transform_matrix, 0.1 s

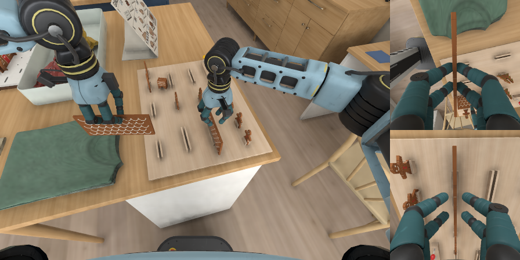R 502 -63 111, 0 0 -100, -24 97 0, 21, tips 19 -18 132, 19 19 131, -19 19 131, -19 -19 131. L 399 201 241, 0 0 -100, 100 0 0, 0, tips 19 7 130, 19 -8 131, -19 -7 130, -19 8 130. Base. Head 0 55. Camera 126 1 580, 57 0 -82, 0 -100 0
right matrix: -0.970 -0.242 0.001 0.502 -0.242 0.970 -0.003 -0.063 0.000 -0.003 -1.000 0.111; gripper: 0.021; thumb: 0.019 -0.018 0.132; index: 0.019 0.019 0.131; middle: -0.019 0.019 0.131; ring: -0.019 -0.019 0.131
left matrix: 0.004 1.000 0.002 0.399 1.000 -0.004 -0.001 0.201 -0.001 0.002 -1.000 0.241; gripper: 0.000; thumb: 0.019 0.007 0.130; index: 0.019 -0.008 0.131; middle: -0.019 -0.007 0.130; ring: -0.019 0.008 0.130
base: 0.000 0.000 0.000
head: 0.000 0.961

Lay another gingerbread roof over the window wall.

right matrix: -0.970 -0.242 0.000 0.501 -0.242 0.970 0.005 -0.063 -0.001 0.005 -1.000 0.091; gripper: 0.014; thumb: 0.019 -0.014 0.130; index: 0.019 0.014 0.129; middle: -0.019 0.013 0.129; ring: -0.019 -0.013 0.129
left matrix: 0.004 1.000 0.002 0.399 1.000 -0.004 0.000 0.201 0.000 0.002 -1.000 0.242; thumb: 0.019 -0.012 0.120; index: 0.019 0.023 0.110; middle: -0.019 0.020 0.112; ring: -0.019 -0.019 0.113
head: -0.002 0.960
